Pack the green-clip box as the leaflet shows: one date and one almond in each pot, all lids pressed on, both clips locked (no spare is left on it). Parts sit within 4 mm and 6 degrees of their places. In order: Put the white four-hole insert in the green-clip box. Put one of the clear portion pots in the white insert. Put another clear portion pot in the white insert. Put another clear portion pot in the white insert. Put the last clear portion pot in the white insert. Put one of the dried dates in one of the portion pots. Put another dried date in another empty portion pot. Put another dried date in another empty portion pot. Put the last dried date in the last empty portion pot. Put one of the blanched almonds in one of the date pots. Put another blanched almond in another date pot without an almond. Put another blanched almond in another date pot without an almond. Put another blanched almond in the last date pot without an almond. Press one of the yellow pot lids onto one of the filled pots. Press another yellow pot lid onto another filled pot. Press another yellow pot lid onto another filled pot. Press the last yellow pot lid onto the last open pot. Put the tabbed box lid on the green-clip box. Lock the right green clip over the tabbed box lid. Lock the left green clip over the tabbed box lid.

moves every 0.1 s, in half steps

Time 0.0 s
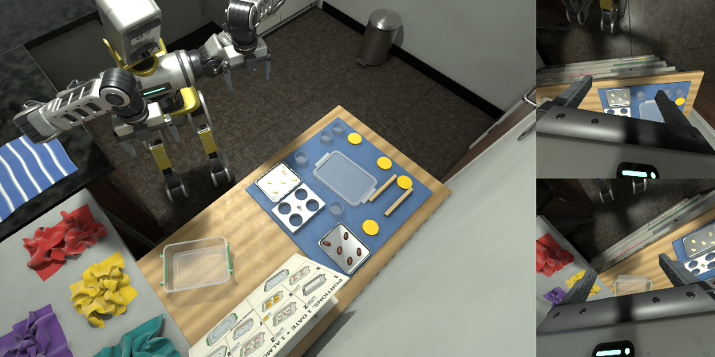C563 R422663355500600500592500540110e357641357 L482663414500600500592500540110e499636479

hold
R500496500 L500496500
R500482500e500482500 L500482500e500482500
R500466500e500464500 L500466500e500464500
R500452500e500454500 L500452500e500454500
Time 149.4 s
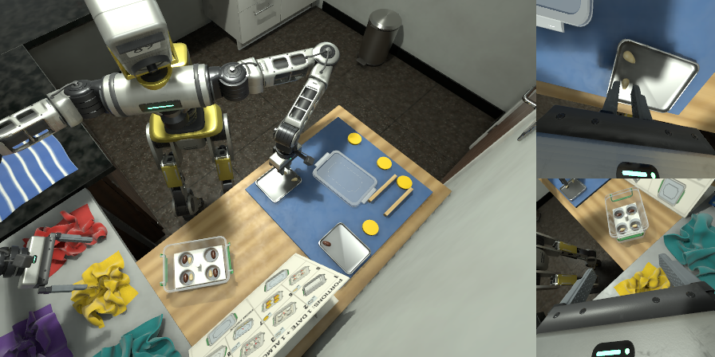C563 R382690281570571512518500402110e313652340 L513730373500600500431500428021e542661438

L500524500
L500518500
L500514498
hold
hold
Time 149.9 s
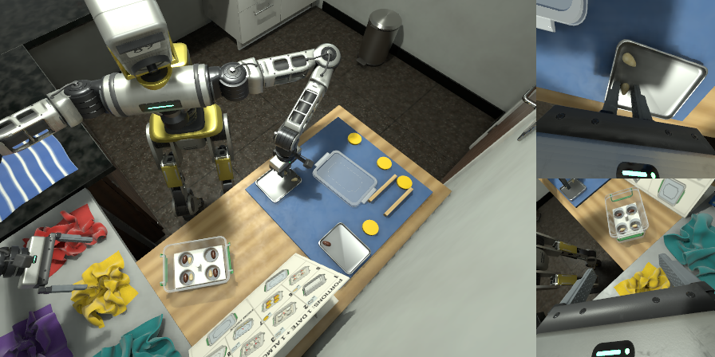C563 R382690281570571512518500402110e313652340 L513734373500600500431500428021e543661436

hold
L500500500500500500497
hold
L500500500500500500497
hold
L500500500500500500497
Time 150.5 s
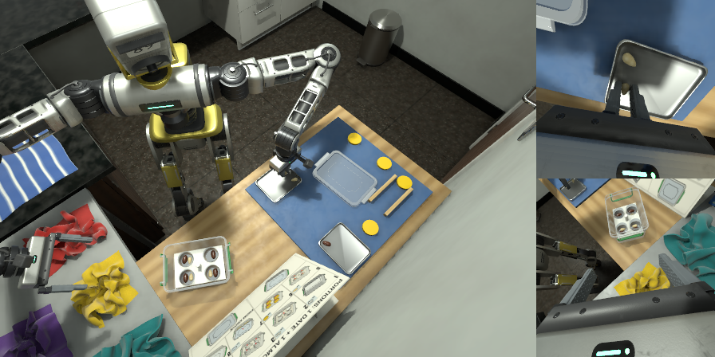C563 R382690281570571512518500402110e313652340 L513734373500600500431500428017e543661436

hold
L500500500500500500497
hold
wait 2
L501484496
L504466489
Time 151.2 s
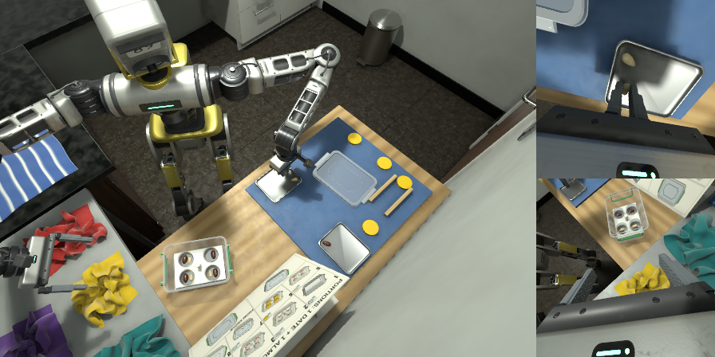C563 R382690281570571512518500402110e313652340 L513732373500600500431500428013e543661436

L502450481
L497442472
L481444453500506500500
L465454434500512500500
L454466423500514500500e515492389
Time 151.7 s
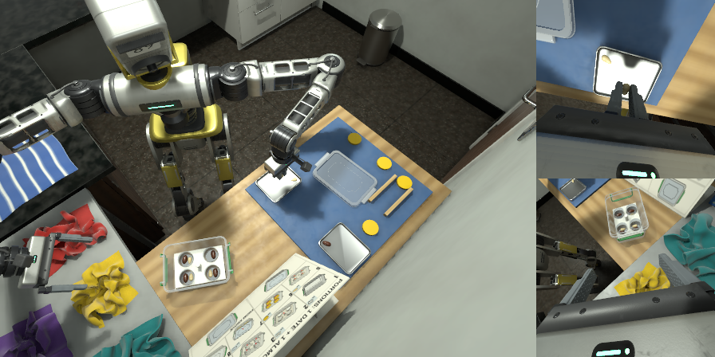C563 R382690281570571512518500402110e313652340 L508718361500600500427500432013e545662425

L448476423500514500500
Re500500500 L446480423500514500500e498484384
L446482421500514500500
L445480419498514500500
L444482421500514500500
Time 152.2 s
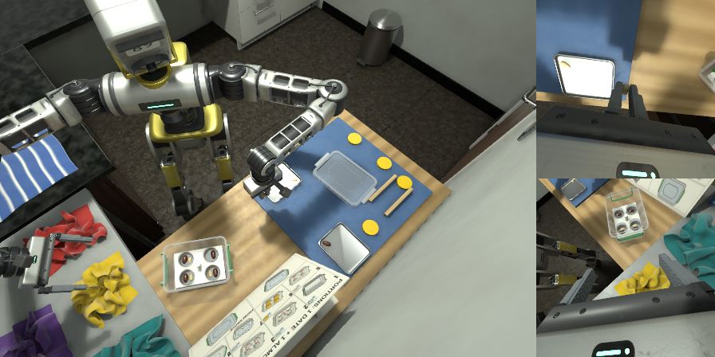C563 R382690281570571512518500402110e313652340 L494713340500600500419500442013e544658394

L444482421500514500500e465482403
L443482419498514500500
L440482422498516500500
L435486427500518500500
L431492430500520500500
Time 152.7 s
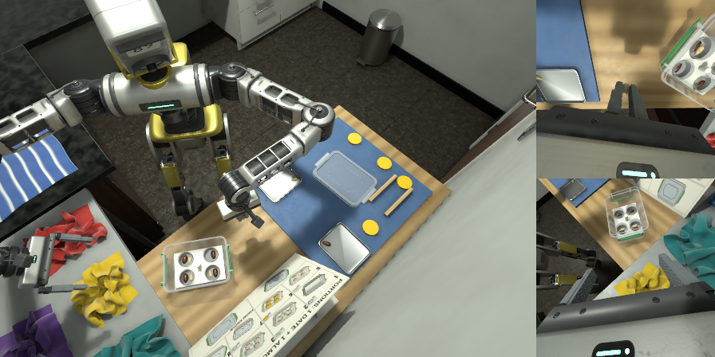C563 R382690281570571512518500402110e313652340 L477709319501600501411501454013e532654369

L428496433498522502500
L426498435498524502500
L425498437498526500500
L427502437498526500500
L431510440498526500500
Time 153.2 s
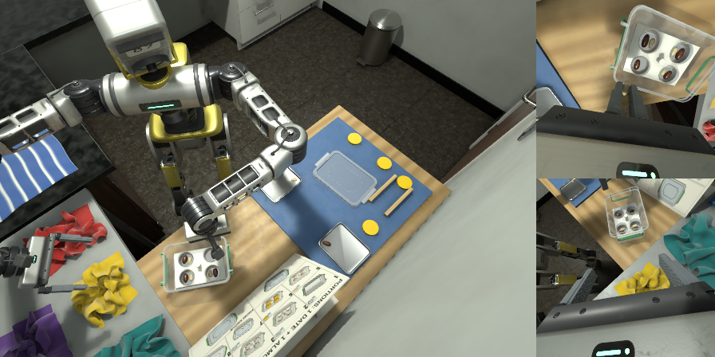C563 R382690281570571512518500402110e313652340 L458708302500600501403500476013e513654351

L446530453498518500500
L461552469498510500500
L480562483
L495560493
L502552498
